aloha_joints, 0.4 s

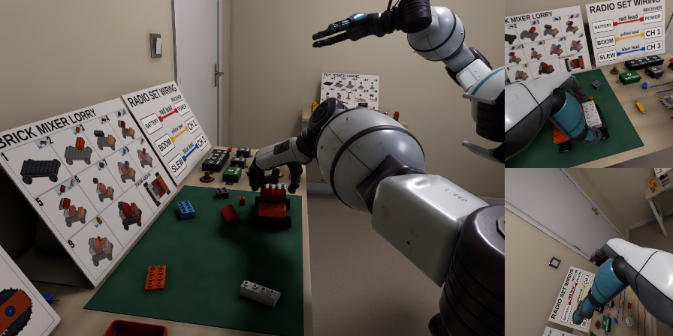R joints 112 120 -36 143 -115 75 -23, 482 -539 450, 97 7 -25, 1 -98 -22, 119, tips 21 -14 152, 30 130 154, 6 130 155. L joints 121 20 -84 112 50 -71 95, 675 -229 72, -7 -40 -91, -98 18 0, 49, tips 22 -10 153, 22 -105 155, 9 -55 82. Torso joints 268. Base. Camera 825 539 414, -11 -93 -35, -99 11 4
[2.103, 0.344, -1.473, 1.961, 0.878, -1.234, 1.653, 0.41, 0.022, -0.010, 0.153, 0.022, -0.105, 0.155, 0.009, -0.055, 0.082, 1.954, 2.089, -0.620, 2.492, -2.009, 1.316, -0.402, 1.00, 0.021, -0.014, 0.152, 0.030, 0.130, 0.154, 0.006, 0.130, 0.155, 0.268, 0.000, 0.000, 0.000]

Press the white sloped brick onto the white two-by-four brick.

[2.128, 0.372, -1.447, 1.974, 0.926, -1.237, 1.621, 0.51, 0.022, -0.003, 0.153, 0.021, -0.113, 0.155, 0.009, -0.055, 0.092, 1.952, 2.088, -0.615, 2.492, -2.007, 1.319, -0.402, 1.00, 0.021, -0.014, 0.152, 0.030, 0.130, 0.154, 0.006, 0.130, 0.155, 0.268, 0.000, 0.000, 0.000]
